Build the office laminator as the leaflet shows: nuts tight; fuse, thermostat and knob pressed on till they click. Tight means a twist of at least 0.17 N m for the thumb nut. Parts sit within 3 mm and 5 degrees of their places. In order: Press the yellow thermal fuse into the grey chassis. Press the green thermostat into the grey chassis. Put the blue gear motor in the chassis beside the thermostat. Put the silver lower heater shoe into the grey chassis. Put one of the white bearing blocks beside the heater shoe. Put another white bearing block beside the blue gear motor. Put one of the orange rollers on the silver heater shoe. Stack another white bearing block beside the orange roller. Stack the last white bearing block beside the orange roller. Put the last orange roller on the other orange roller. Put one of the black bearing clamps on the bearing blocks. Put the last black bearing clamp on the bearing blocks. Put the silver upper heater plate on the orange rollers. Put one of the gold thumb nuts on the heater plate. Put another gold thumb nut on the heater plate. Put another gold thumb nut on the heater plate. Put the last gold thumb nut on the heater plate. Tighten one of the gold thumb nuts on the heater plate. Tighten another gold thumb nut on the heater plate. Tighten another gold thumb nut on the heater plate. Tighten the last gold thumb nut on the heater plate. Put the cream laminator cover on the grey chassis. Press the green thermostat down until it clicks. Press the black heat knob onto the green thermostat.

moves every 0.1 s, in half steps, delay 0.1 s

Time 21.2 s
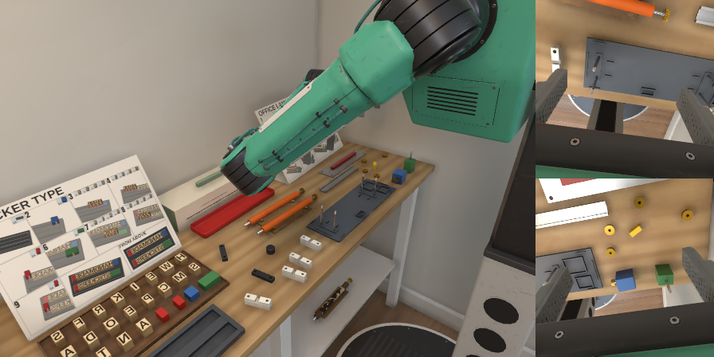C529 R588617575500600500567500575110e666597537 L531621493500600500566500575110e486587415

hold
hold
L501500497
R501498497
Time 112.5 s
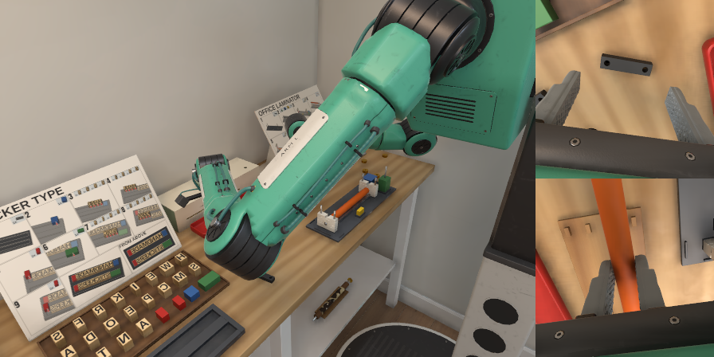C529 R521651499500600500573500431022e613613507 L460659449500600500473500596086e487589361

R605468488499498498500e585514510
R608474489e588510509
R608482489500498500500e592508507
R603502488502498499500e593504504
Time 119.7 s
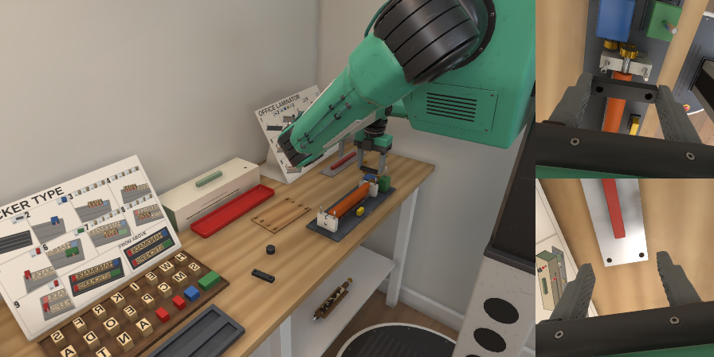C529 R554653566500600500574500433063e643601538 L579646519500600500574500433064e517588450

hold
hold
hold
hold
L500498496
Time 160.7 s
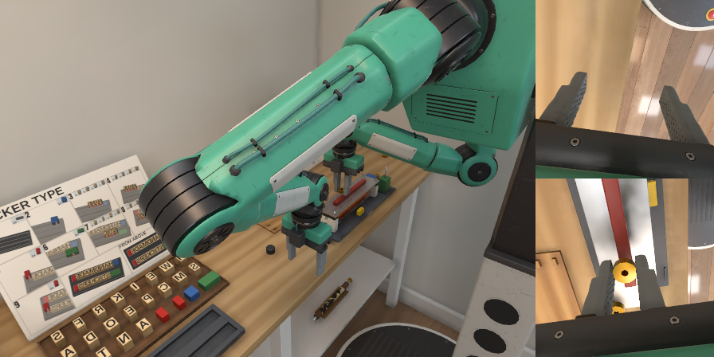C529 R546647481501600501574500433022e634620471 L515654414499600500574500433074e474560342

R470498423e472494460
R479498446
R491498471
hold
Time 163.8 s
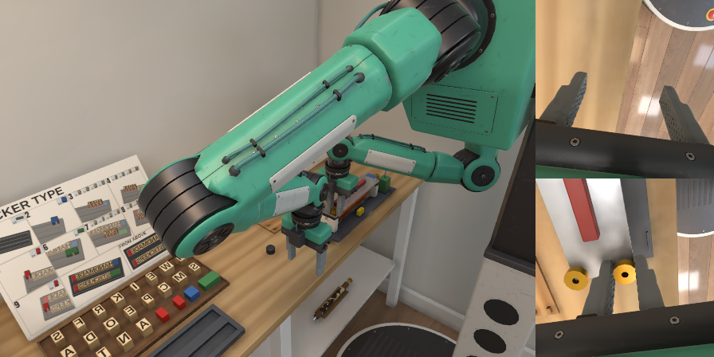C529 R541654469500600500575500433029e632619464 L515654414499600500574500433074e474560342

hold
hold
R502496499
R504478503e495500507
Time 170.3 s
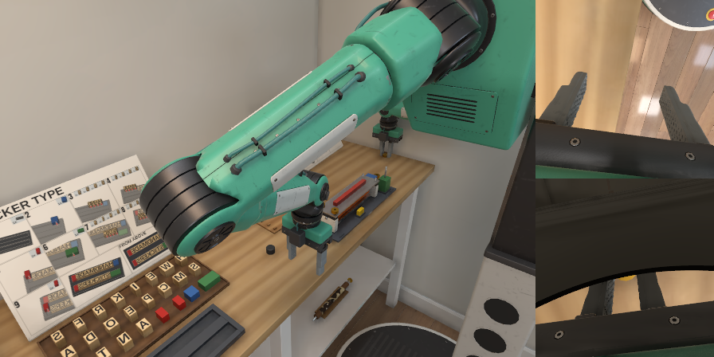C529 R615668595505600506575501434022e673604521 L515654415499600499574500433074e474560341

R481444460
R465460435
R450472413
R442476401e487520464
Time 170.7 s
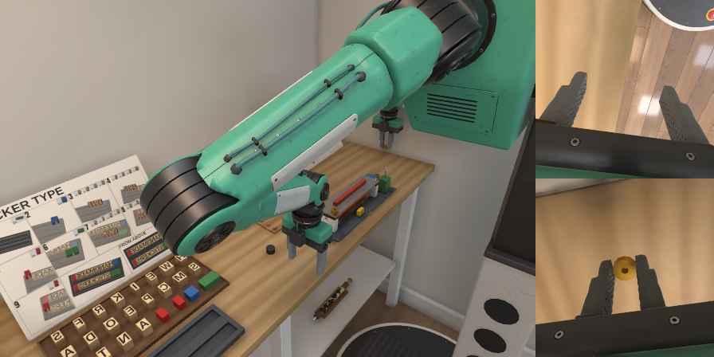C529 R608657582505600506575501434022e674606516 L515654415499600499574500433074e474560341

R441476400e485518465
R444478401e481520465
R446480402e477522462
R451480402e476522463
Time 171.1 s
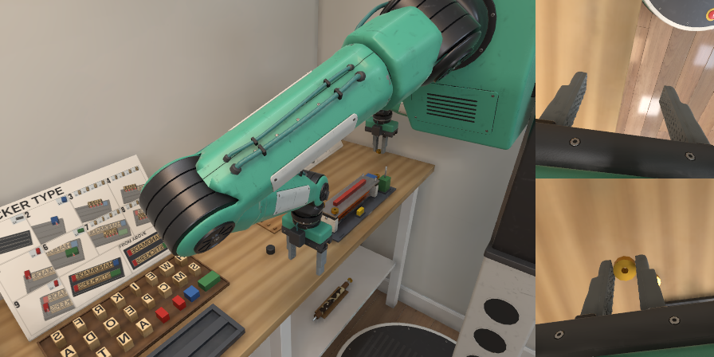C529 R596652561505600506575501434022e671611508 L515654414499600499574500433074e474560341

R453480401e475520461
R453480401500502500500e469520459
R450482400e465518459
R447482399e459518460
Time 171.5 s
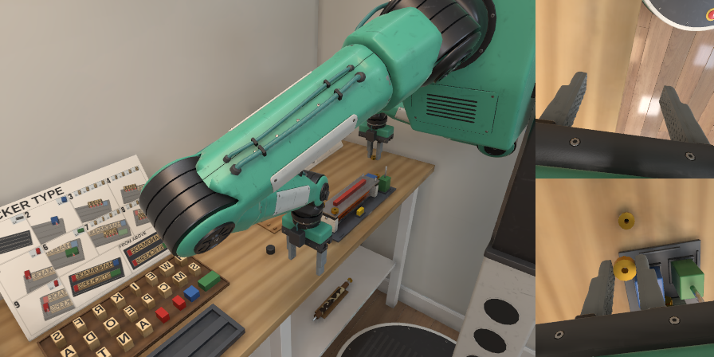C529 R585648540505600507574501433022e665615499 L515654414499600499574500433074e474560341

R447480403e455518462
R455482424e459516471
R469488448
R485492474
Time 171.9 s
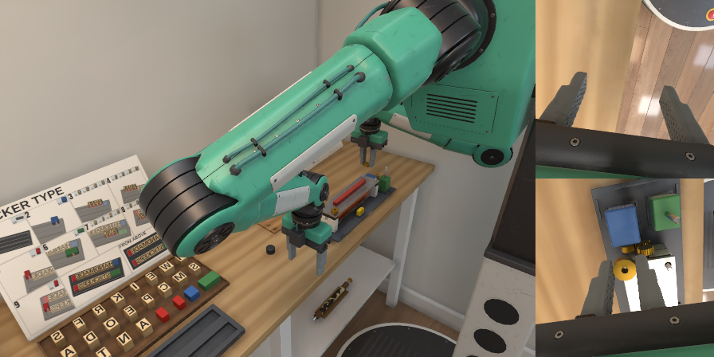C529 R575645523505600507574501433022e657618492 L515654414499600500574500433074e474560341

hold
hold
R503500501
hold
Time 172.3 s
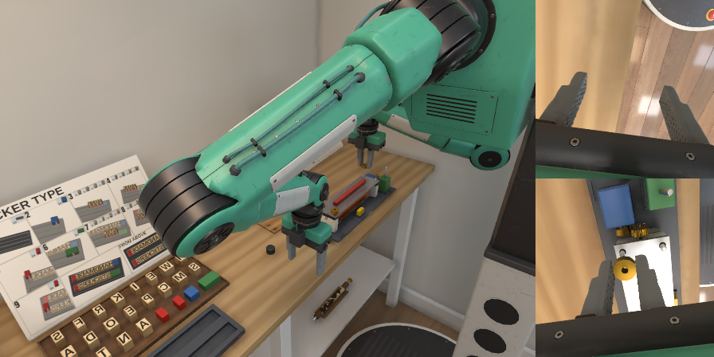C529 R575645522505600506574501433022e656618492 L515654414499600500574500433074e474560341

hold
R503500501
R504500503
hold
hold
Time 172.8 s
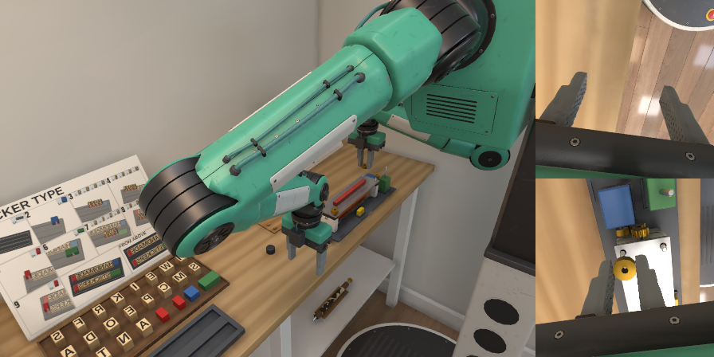C529 R575645523505600506574501433022e656618492 L515654414499600500574500433074e474560341

hold
R501516502
R498532505497498499500
R500536504
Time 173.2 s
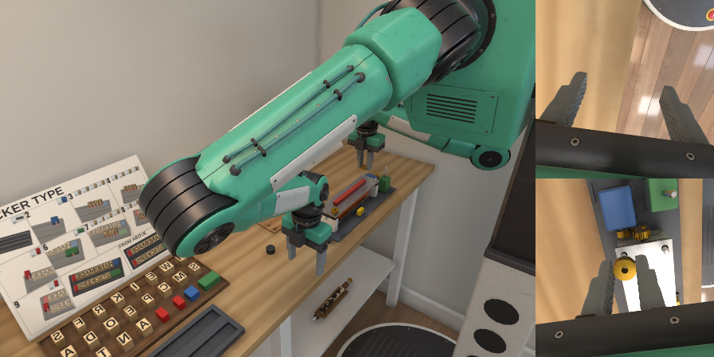C529 R574648523506600506575500433022e656618492 L515654414499600500574500433074e474560341

R502530504
R503518501
hold
hold
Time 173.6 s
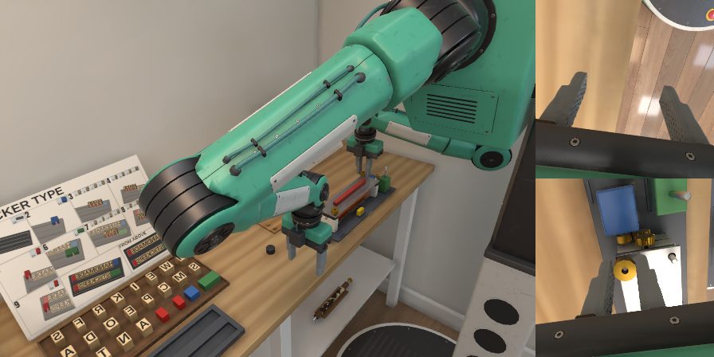C529 R574652523506600505575499434022e657618491 L515654414499600500574500433074e474560341

hold
R502502504501500502515
R502502504501500502509
hold
hold
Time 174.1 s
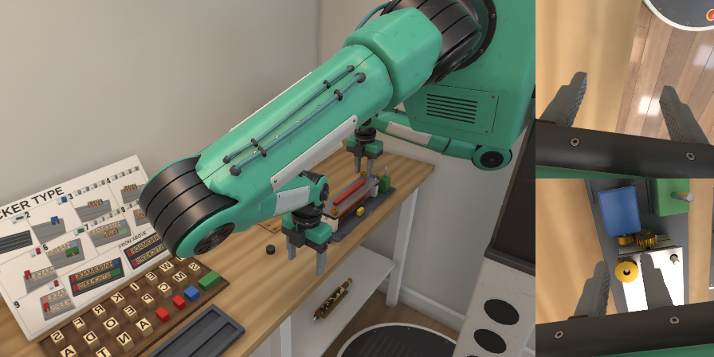C529 R574653524505600505575500434031e657618491 L515654414499600499574500433074e474560341

R504486498 L496506506
R505464502 L482520518
R517450516500500500515e501496520 L470530525
R535448536498500501500e516492530 L468530526
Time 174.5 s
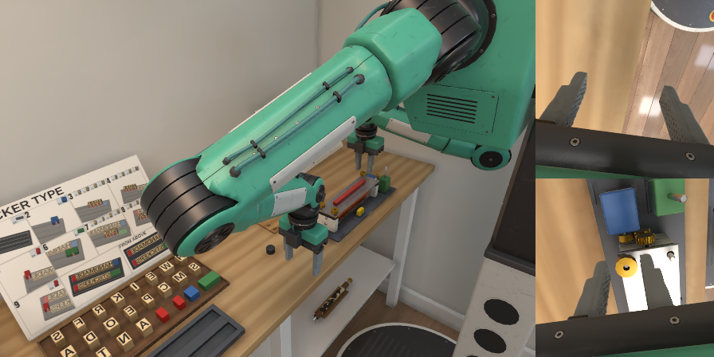C529 R575647525505600505575500434034e657618493 L511658417499600499574500433074e474562344

R556460553496500502500e536488529 L477520522
R575480560497500504500e555482522 L490508511
R583502562497500504500e566478517
R579524564e564476514
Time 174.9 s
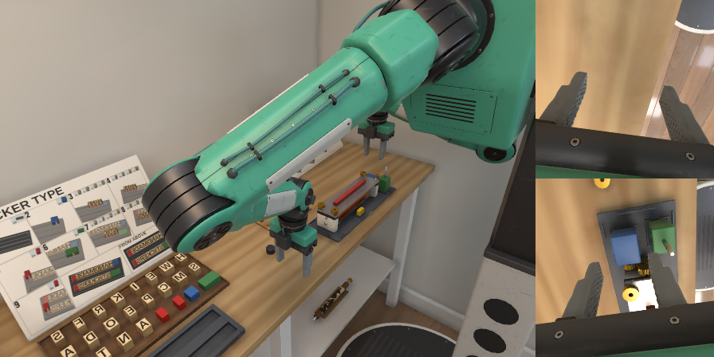C529 R589642537503600503575500434046e668614498 L508661421499600499574500433074e473563346

R574540567498500501500e556476511
R569546567496500502500e551476509
R569544565
R570542562499500503500
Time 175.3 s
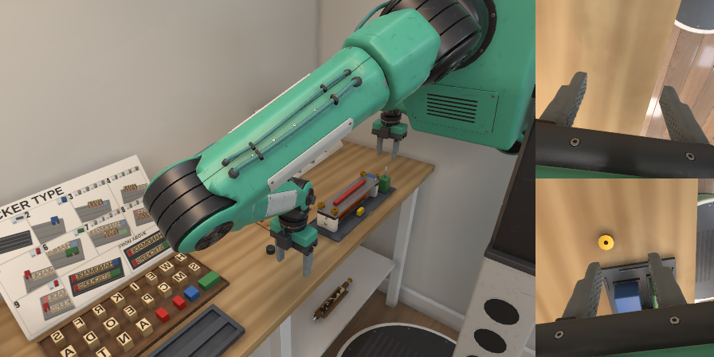C529 R604651552502600501575499434046e680609500 L508661421499600499574500433074e473563346

R563536552499500503500
R549528538
R533518522
R515506508500500500500
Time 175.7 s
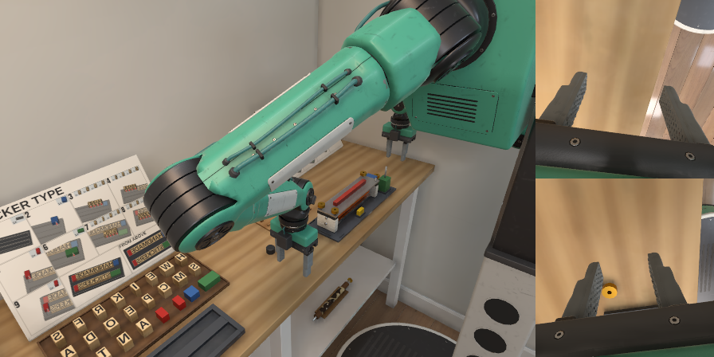C529 R614658560500600500575500434046e685606500 L508661421499600499574500433074e473563346

hold
hold
hold
hold
B500501500
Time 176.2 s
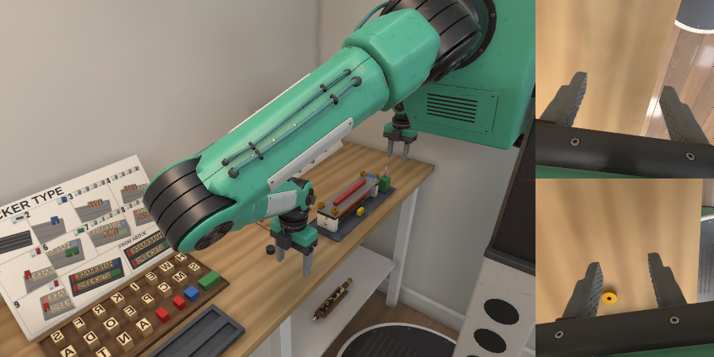C529 R615658561501600500575499434046e685606500 L508661421499600499574500433074e473563346

B504509500
B511523499
B517535498
B519540498
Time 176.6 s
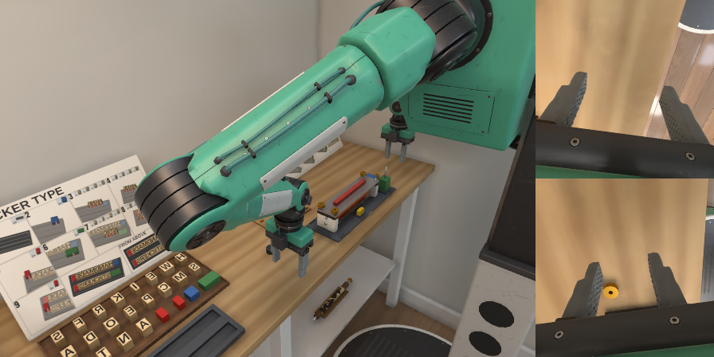C529 R608658557500600499575500433046e677606497 L500660418498600499574501433074e464563343

B518537499
B512526499
L512494503500500500500
hold
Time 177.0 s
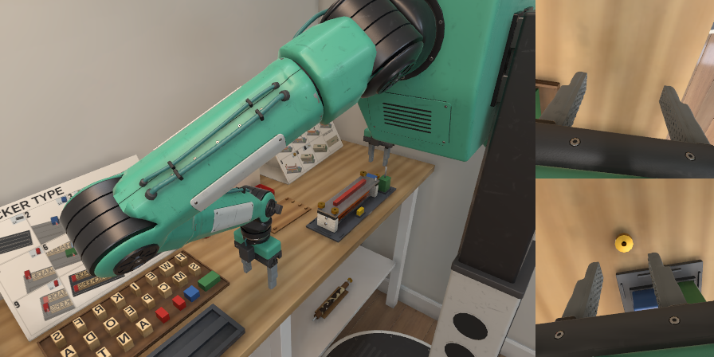C529 R594657552501600500574499433046e666606491 L486661412500600500574500433074e453563339

hold
hold
hold
hold
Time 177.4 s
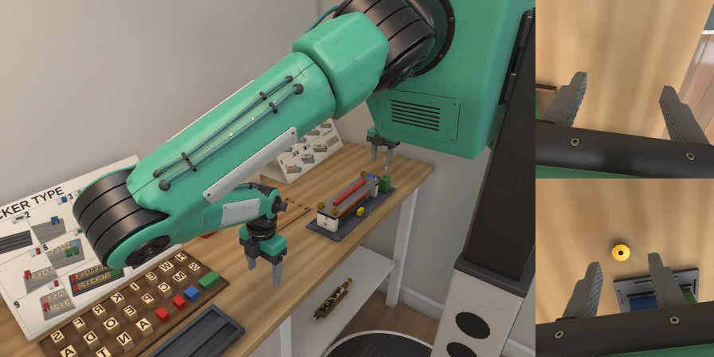C529 R596658553501600500574499433046e666606492 L489661413499600499574500433074e453563339

hold
hold
hold
hold
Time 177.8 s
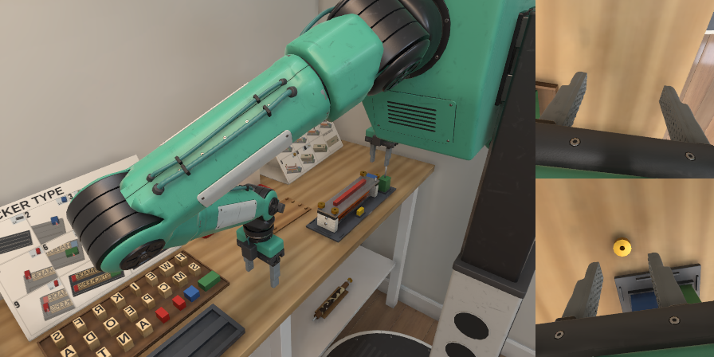C529 R596658552501600500574499433046e666606491 L488661413499600500574500433074e453563339

R497514499500500500503
R495532498
R496548500501500502495
R498556501
